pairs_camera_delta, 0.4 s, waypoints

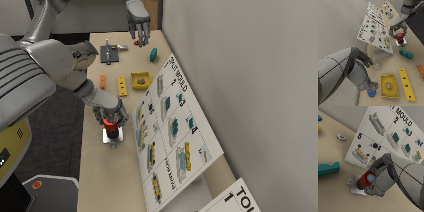R -163 53 761, -5 75 66, 100 7 -1, 45, tips 13 18 134, 26 79 135, 7 79 135, -11 46 61. L -88 -273 911, -4 75 66, -58 -56 60, 58, tips 13 -14 134, 25 -88 135, 7 -88 135, -11 -44 71. Camera 625, 4 -75 -66

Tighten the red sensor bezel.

R: position x=-1 y=+0 z=+1 rotation rx=-1.9 ry=+28.3 rz=+24.2 grip=-15 thumb thumb_x=+2 thumb_y=+22 thumb_z=-4 index index_x=-2 index_y=-12 index_z=-2 middle middle_x=+0 middle_y=-11 middle_z=-3 ring ring_x=+0 ring_y=+0 ring_z=+0 | L: position x=+0 y=+0 z=+0 rotation rx=-0.1 ry=+0.0 rz=+0.0 grip=+1 thumb thumb_x=+0 thumb_y=+0 thumb_z=+0 index index_x=+0 index_y=+0 index_z=+0 middle middle_x=+0 middle_y=+0 middle_z=+0 ring ring_x=+0 ring_y=+0 ring_z=+0
